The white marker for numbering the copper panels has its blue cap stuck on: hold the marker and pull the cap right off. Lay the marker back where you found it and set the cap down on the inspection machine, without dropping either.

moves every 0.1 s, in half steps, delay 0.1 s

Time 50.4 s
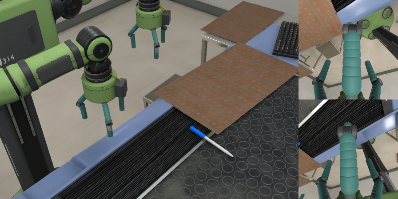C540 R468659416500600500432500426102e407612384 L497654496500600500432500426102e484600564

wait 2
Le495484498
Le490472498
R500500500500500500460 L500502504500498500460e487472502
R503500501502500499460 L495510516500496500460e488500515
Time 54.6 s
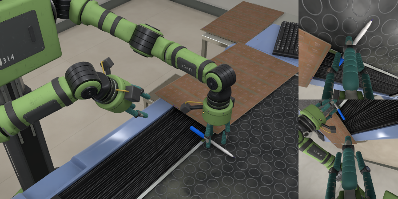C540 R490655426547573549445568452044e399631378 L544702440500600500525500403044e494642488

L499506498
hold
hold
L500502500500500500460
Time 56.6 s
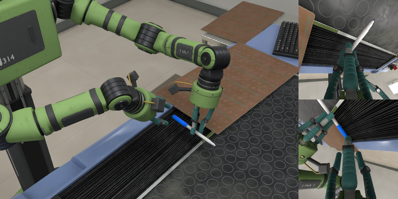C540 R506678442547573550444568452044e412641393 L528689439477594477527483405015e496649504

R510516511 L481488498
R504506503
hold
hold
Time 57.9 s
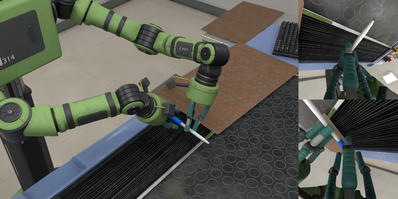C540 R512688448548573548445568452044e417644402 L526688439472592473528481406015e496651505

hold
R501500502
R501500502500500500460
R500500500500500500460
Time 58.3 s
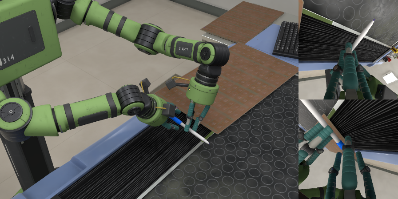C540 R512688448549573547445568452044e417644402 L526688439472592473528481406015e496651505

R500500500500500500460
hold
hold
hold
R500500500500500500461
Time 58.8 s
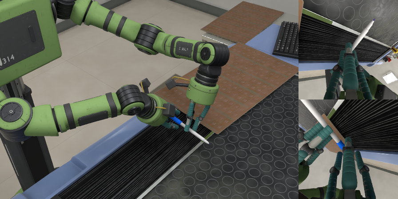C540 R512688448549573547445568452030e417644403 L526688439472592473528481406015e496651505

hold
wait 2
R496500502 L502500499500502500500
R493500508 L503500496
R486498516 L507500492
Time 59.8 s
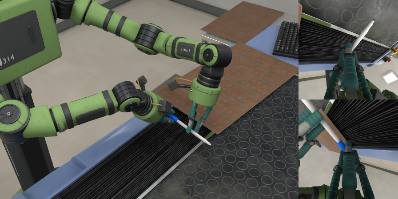C540 R509688451549573547445568452019e416645401 L527688437472592473528481406015e496649503

R490500512
hold
L502500499
hold
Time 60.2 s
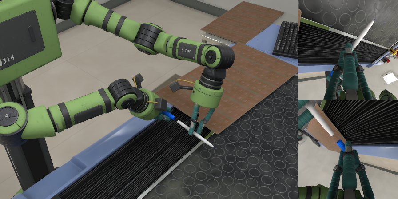C540 R507688454549573547445568452019e415645399 L528688436472592473527481406015e496647501

hold
R487500493494500505500 L509500500503500496500
R475502486487500513500 L518502500508498494500
R461506472476500523500 L530504501512498489500
R456510462471498531500 L536508504517498485500
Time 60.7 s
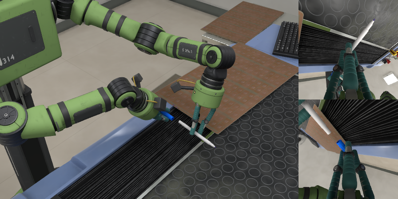C540 R505688453546576545443565450019e415644399 L530688436474593474528482406015e496646499

R456512453467498532500 L539510507518500482500
R458516452468498534500 L539514510520500481500
R461522450468498534500 L535520511518500482500
R463526449466498535500 L533524512518498482500
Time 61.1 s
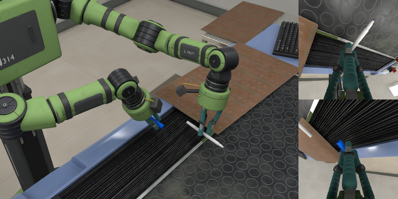C540 R498690446531590530433543439019e417637398 L536690437483597484527489404015e497642494

R468530449465498533500 L530528514518498482500
R471534452467500532500 L526532511518498482500
R476542456472500528500 L521536510517500485500
R479546463476500523500 L515538508514500488500
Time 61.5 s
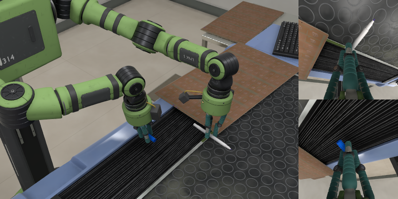C540 R492695437511599511428516433019e421633403 L542694439493600495527497404015e496640491

R486546473485500514500 L511536504
R493540486493500508500 L506534504504498496500
R496530493 L504528503
R499518498 L500520500
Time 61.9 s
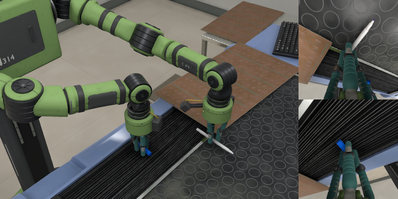C540 R489704431500600500427500432019e423635409 L544701440499600502527502404015e494641487

L500510500
R500504500
hold
hold
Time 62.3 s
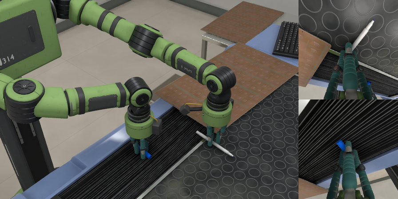C540 R489705431500600500427500432019e423636409 L544703440499600502527502404015e494642487

R500504500500500500518 L500502500500500500523
hold
hold
hold
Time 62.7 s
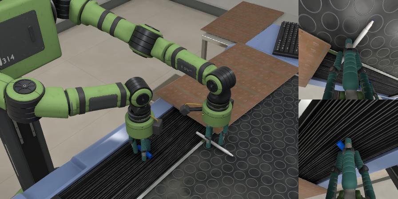C540 R489705431500600500427500432037e424635410 L544703440499600502527502404038e494642487

R497496499 L500494500
R497484499 L502480499
R499458498 L500456500
R500428500 L498428501
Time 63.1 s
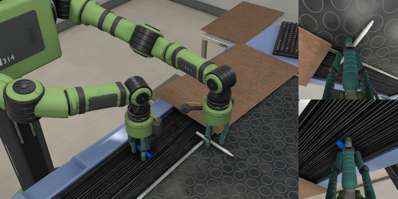C540 R489703431500600500427500432038e423635409 L544701440499600502527502404038e494641487

R501408502 L496408502
R498402501 L496400502
R500412500 L496412500
R500430500 L497430499e504474496
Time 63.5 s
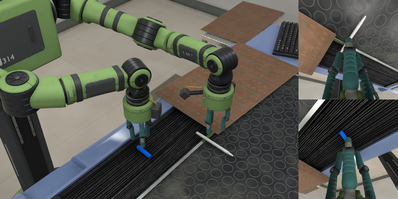C540 R489688431500600500427500432038e423628406 L543686440499600501527501404038e496637490

R500456500 L498456501
R500478500 L498478501
hold
hold
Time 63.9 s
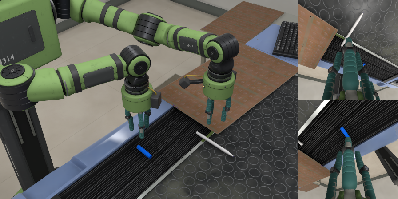C540 R489680431500600500427500432038e423622406 L543678440499600502527502404038e497634490

hold
hold
hold
hold
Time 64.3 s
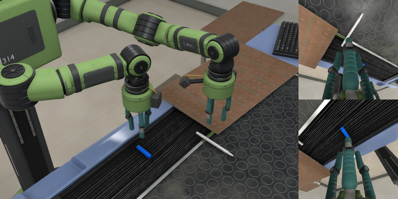C540 R489680431500600500427500432038e424622406 L543678441499600502527502404038e497634490

hold
hold
hold
hold
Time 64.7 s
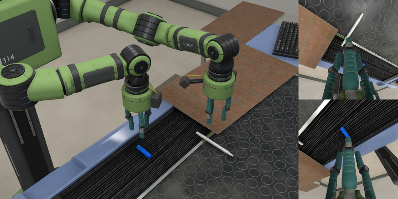C540 R489680431500600500427500432038e424622406 L543678441499600502527502404038e497634490

done
